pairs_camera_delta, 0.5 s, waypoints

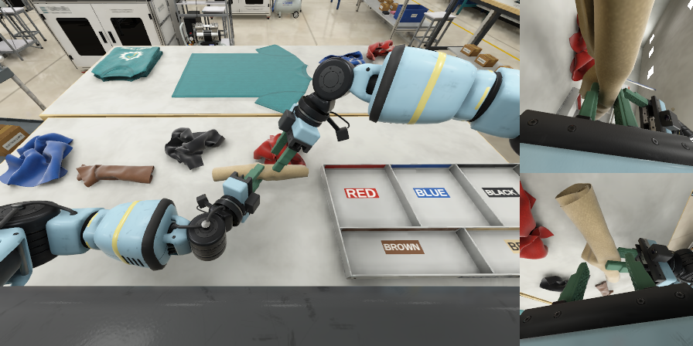R 43 -37 500, -47 66 59, 0 67 -74, 57. L -2 1 528, 47 -59 66, 1 -75 -66, 23. Base. Head 0 52. Camera 1361, 0 -62 -79

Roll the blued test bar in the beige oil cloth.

R: position x=+0 y=+0 z=+0 rotation rx=+0.1 ry=+0.0 rz=+0.0 | L: position x=+0 y=-2 z=-1 rotation rx=+0.3 ry=+0.1 rz=-0.1 grip=-10 | head pan=-0.1 tilt=+0.0
